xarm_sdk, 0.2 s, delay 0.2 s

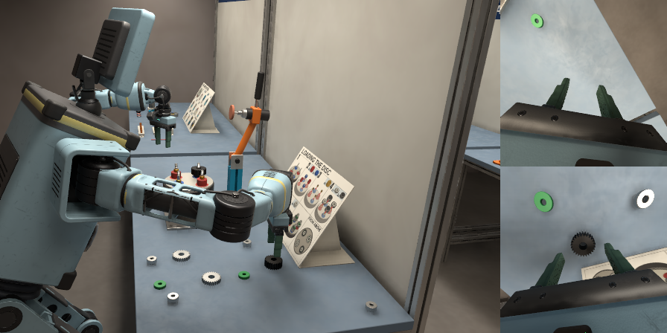R 551 -340 68, 0 0 -100, 42 91 0, 75. L 526 423 193, 0 0 -100, -30 95 0, 52. Base. Camera -208 -1250 719, 55 77 -32, 82 -56 6
right.set_servo_cartesian([551.4, -339.5, 67.8, -179.8, 0.1, 155.4])
right.set_gripper_position(581)
left.set_servo_cartesian([525.8, 422.8, 192.6, 179.8, 0.0, -162.3])
left.set_gripper_position(400)
base.move(0.0, 0.0, 0.0)

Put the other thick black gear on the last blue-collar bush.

right.set_servo_cartesian([551.2, -339.6, 62.9, -179.9, 0.2, 155.4])
right.set_gripper_position(604)
left.set_servo_cartesian([525.8, 422.9, 192.5, 179.8, 0.0, -162.3])
